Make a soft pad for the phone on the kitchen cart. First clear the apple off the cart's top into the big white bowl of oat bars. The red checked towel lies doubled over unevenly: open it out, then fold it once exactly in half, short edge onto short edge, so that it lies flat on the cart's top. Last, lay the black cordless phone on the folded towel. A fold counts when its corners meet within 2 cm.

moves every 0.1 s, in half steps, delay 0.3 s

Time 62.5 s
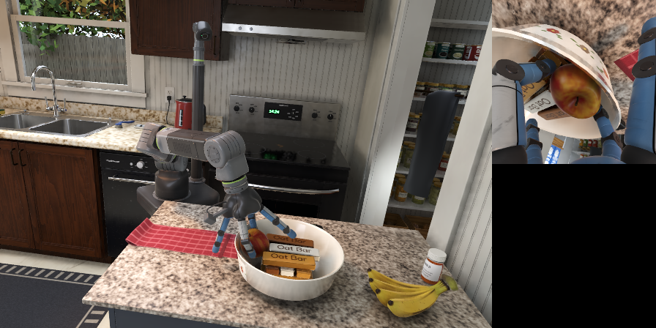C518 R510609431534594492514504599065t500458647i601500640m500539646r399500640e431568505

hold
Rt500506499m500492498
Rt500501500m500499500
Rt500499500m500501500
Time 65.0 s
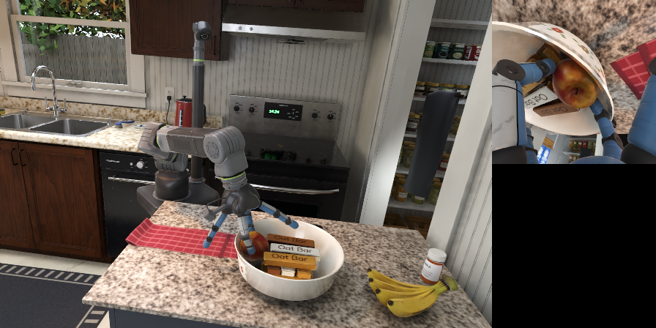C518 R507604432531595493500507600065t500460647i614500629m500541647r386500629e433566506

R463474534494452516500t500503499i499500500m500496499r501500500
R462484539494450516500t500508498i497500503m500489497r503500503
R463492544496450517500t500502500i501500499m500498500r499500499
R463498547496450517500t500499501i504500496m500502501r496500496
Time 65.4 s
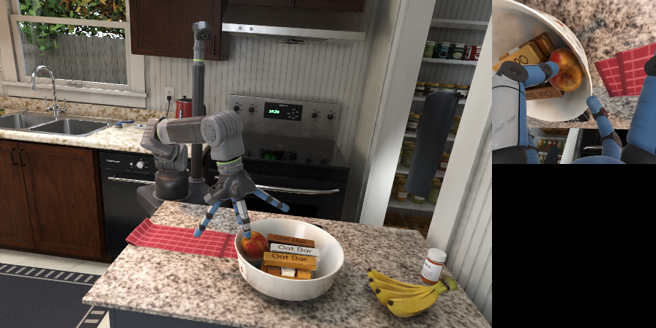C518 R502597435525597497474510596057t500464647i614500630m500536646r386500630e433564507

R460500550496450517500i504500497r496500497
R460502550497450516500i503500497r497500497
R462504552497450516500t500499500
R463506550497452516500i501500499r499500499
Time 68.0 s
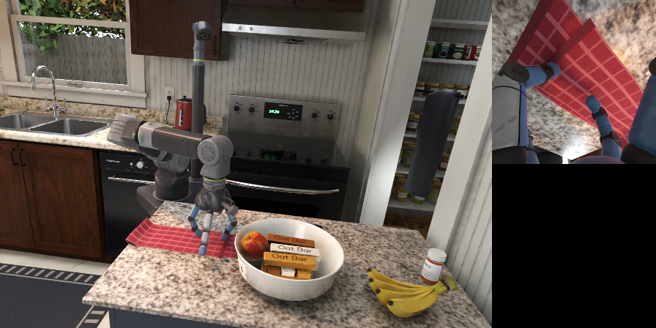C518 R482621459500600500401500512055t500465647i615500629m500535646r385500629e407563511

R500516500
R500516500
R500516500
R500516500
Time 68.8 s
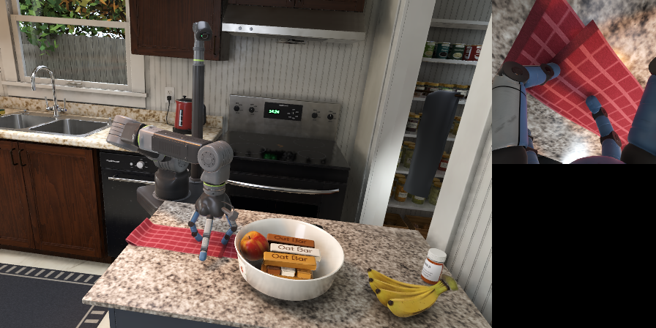C518 R482625459500600500401500512055t500465646i615500629m500536646r385500629e407564510

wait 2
Rt500505500m500495500
R500502500
Rt500505500m500494500
R500504500t500505500m500494500
Rt500505500m500494500
Rt500505500m500494500
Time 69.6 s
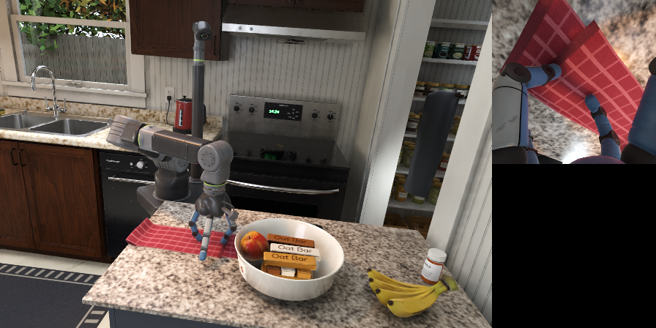C518 R482624459500600500401500512050t500468647i615500629m500533647r385500629e407564511

Rt500505500m500494500
Rt500505500m500494500
Rt500505500m500493500
Rt500506500m500493499
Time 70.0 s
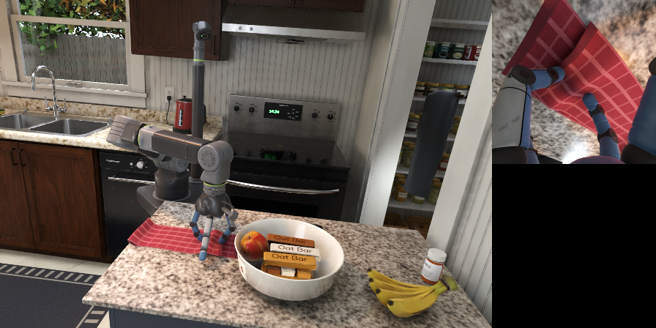C518 R482624459500600500401500512040t500473647i615500629m500529647r385500629e407564511

Rt500506500m500493499
R500504500t500506500m500499499
Rt500506500
Rt500506500
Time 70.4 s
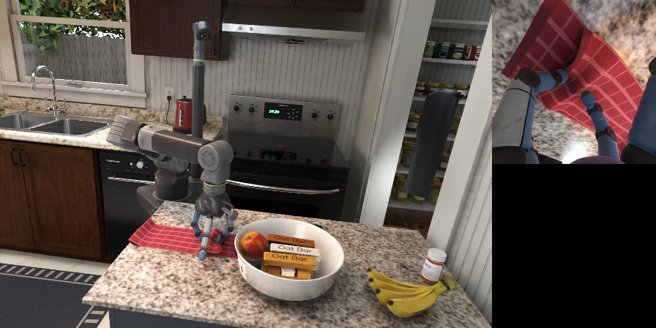C518 R482624459499600500401499512028t500479647i615500629m500523647r385500629e407564511

Rt500506499
Rt500506499
Rt500506499
Rt500505500
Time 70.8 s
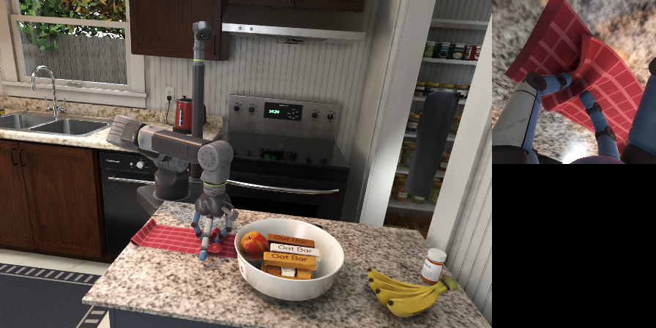C518 R482624459500600500401500512021t500485647i615500629m500522647r385500629e407564511

R500504500t500504500
Rt500504500
Rt500505500
Rt500505500
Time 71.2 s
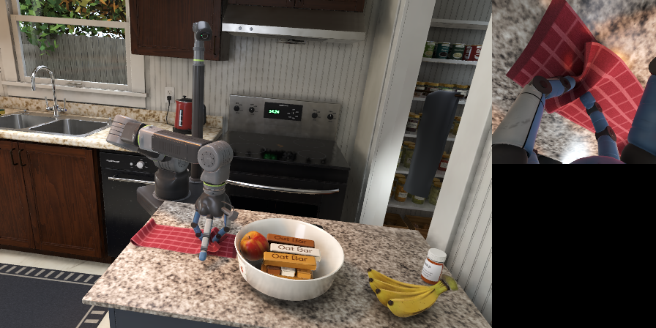C518 R482625459500600500401500512014t500492647i615500629m500523646r385500629e407564511

Rt500505500
Rt500507496i498500502m500489496r502500502
Rt500514490i494500505m500477489r506500505
Rt500519485m500469482
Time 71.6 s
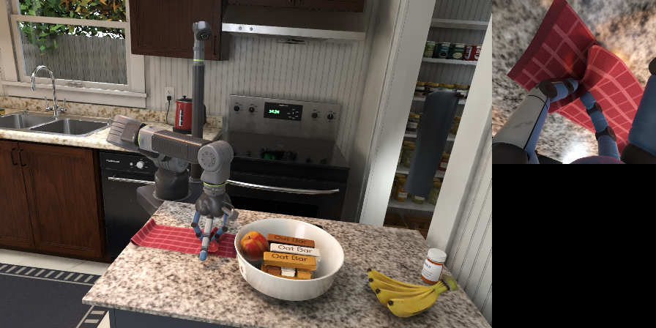C518 R483624459500600500401500512010t500497647i615500629m500523646r385500629e407564510

R500502500t500516488i494500505m500473484r506500505
Ri494500505r506500505
R500502500i494500505r506500505
R500504500i493500505r507500505
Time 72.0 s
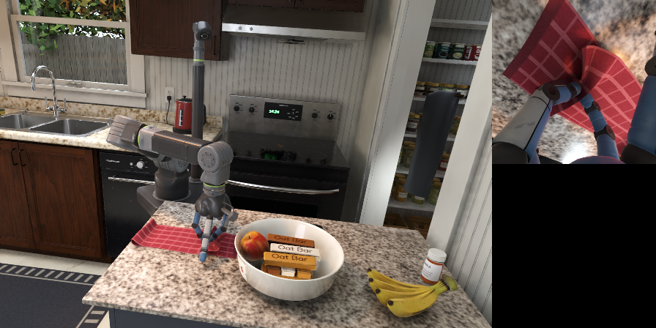C518 R482625459500600500401500512000t500502644i610500633m500517644r390500633e407564510

hold
hold
Ri497500502r503500502
Ri497500502r503500502
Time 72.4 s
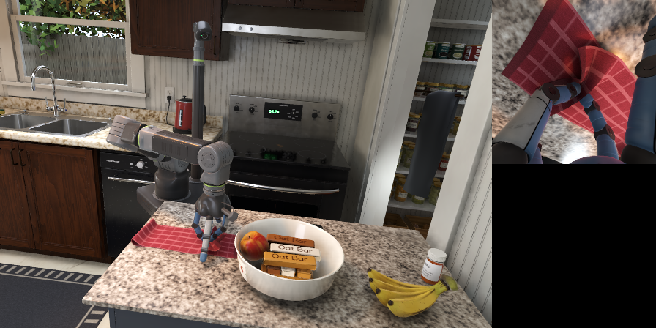C518 R482625459500600500401500512000t500502644i603500639m500517644r397500639e407564510

hold
Ri499500500r501500500
hold
Ri499500500r501500500
Ri496500502r504500502
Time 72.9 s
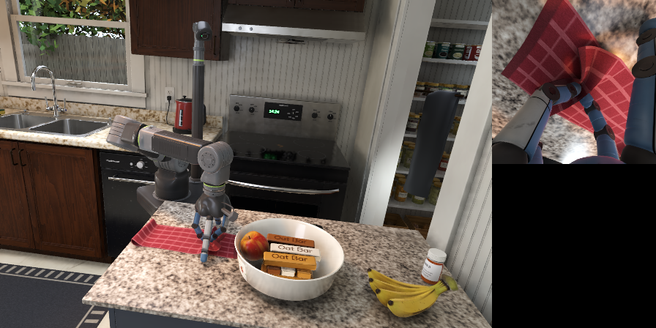C518 R482625459500600500401500512000t500502644i598500642m500517644r402500642e407564510

Ri495500503r505500503
Ri495500502r505500502
hold
hold
R495480503i498500501r502500501
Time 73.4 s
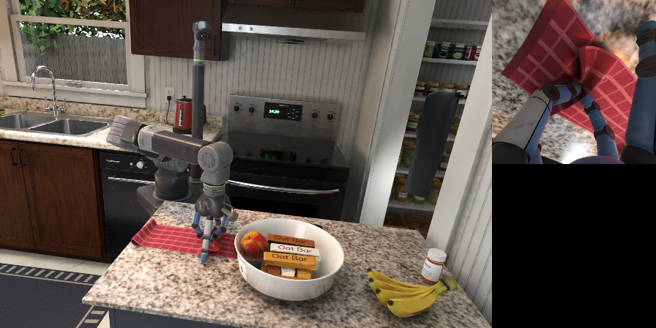C518 R482625459500600500401500512000t500502644i594500643m500517644r406500643e407564510

R488456508501498498500
R483430511
R478414513
R478414513
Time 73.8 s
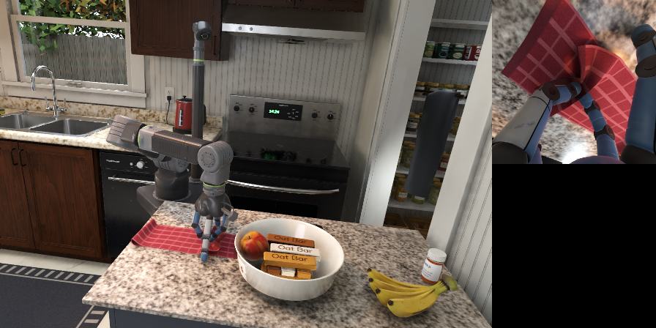C518 R482623460500600500401500512000t500502644i591500645m500517644r409500645e406563511

R480426512
R487450510
hold
hold
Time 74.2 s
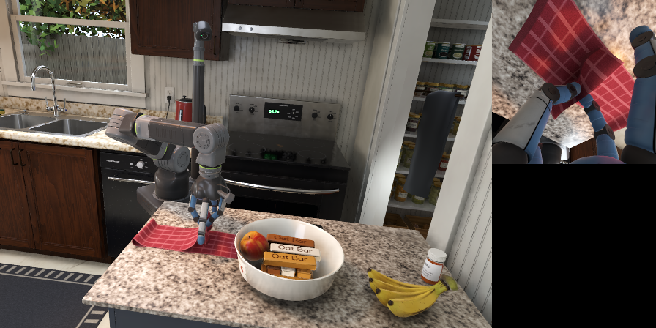C518 R478610462500600500401500512000t500502644i590500645m500517644r410500645e405559515

hold
hold
hold
hold
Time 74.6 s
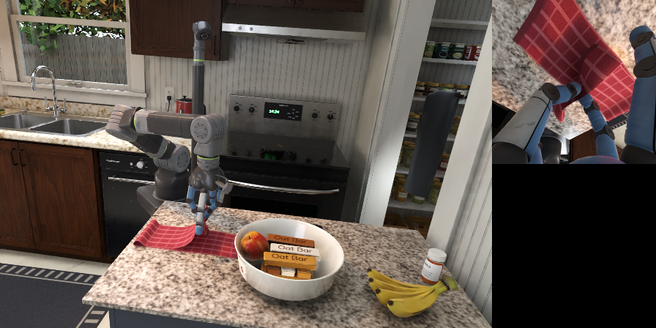C518 R478607462500600500401500512000t500502644i590500645m499517644r410500645e404557516

hold
hold
hold
hold
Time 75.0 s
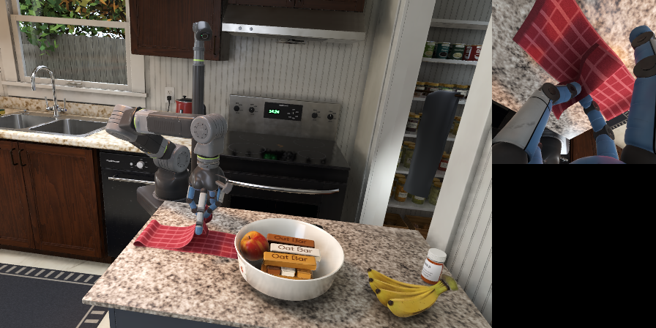C518 R478607462500600500401500512000t500502644i590500645m499517644r410500645e404557516

hold
hold
hold
hold
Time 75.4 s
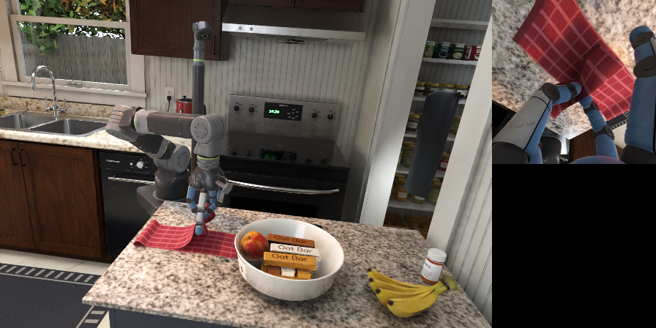C518 R478607462500600500401500512000t500502644i590500645m499517644r410500645e404557516

hold
hold
hold
hold
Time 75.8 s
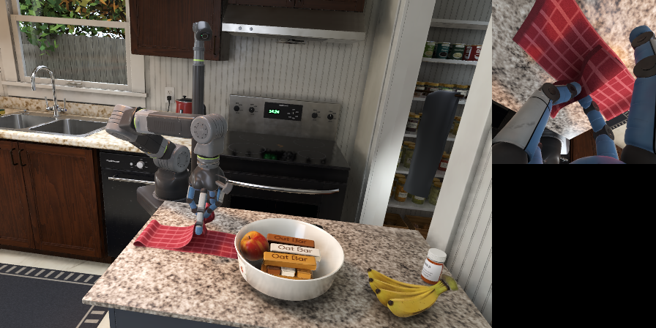C518 R478607462500600500401500512000t500502644i590500645m498517644r410500645e404557516

hold
hold
hold
hold
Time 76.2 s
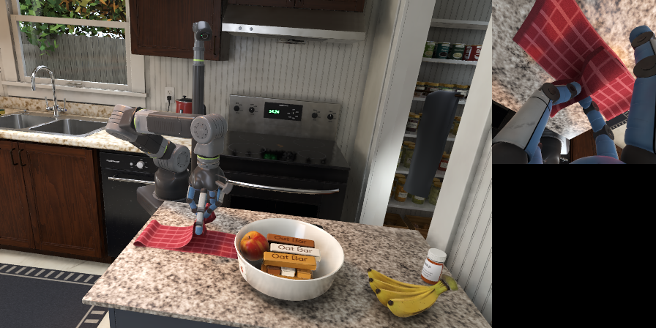C518 R478607462500600500401500512000t500502644i590500645m498517644r410500645e404557516

hold
hold
hold
hold
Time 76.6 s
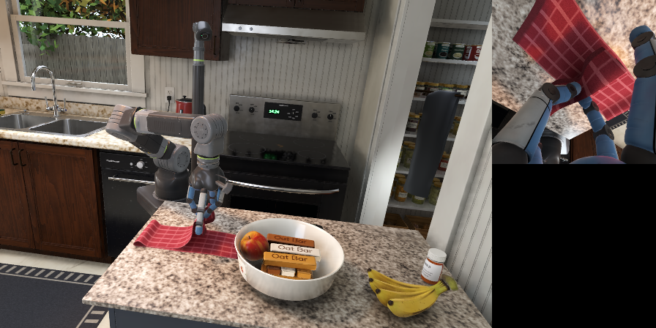C518 R478607462500600500401500512000t500502644i590500645m498517644r410500645e404557516

hold
hold
hold
hold
